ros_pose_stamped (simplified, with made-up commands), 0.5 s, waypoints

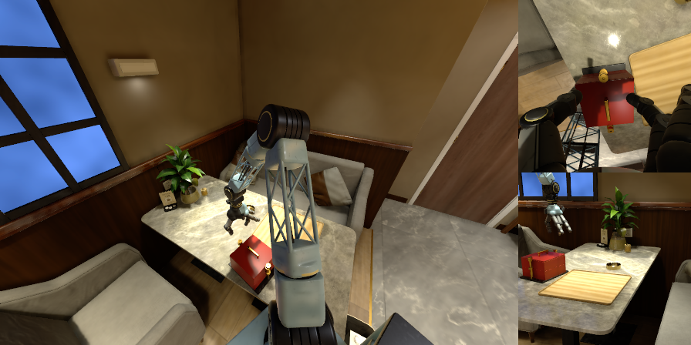R 615 -152 278, 1 -1 -100, 3 -100 1, 78, tips 0 -51 176, 30 125 157, 0 50 178, -30 119 162. Base. Camera 11 150 1090, 67 -50 -55, -60 -80 0
pose: {position: {x: 0.6151, y: -0.1521, z: 0.2784}, orientation: {x: 1.000, y: 0.013, z: 0.004, w: 0.003}}
gripper: {position: 0.0779}
thumb: {thumb_x: 0.0000, thumb_y: -0.0514, thumb_z: 0.1762}
index: {index_x: 0.0303, index_y: 0.1247, index_z: 0.1570}
middle: {middle_x: 0.0000, middle_y: 0.0498, middle_z: 0.1783}
ring: {ring_x: -0.0303, ring_y: 0.1185, ring_z: 0.1624}
base: {forward: 0.0000, left: 0.0000, turn_left: 0.000}

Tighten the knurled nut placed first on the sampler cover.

pose: {position: {x: 0.6154, y: -0.1517, z: 0.2811}, orientation: {x: 1.000, y: 0.014, z: 0.001, w: 0.002}}
gripper: {position: 0.0807}
thumb: {thumb_x: 0.0000, thumb_y: -0.0526, thumb_z: 0.1762}
index: {index_x: 0.0303, index_y: 0.1250, index_z: 0.1571}
middle: {middle_x: 0.0000, middle_y: 0.0513, middle_z: 0.1783}
ring: {ring_x: -0.0303, ring_y: 0.1215, ring_z: 0.1594}
base: {forward: 0.0000, left: -0.0001, turn_left: 0.000}
